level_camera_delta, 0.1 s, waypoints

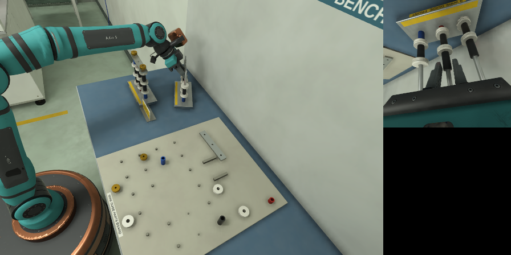R 23 565 822, 62 78 2, -4 0 100, 25. Base. Camera 701, 7 75 65, 100 -10 0

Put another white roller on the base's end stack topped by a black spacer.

R500477500501501499500 B500500499
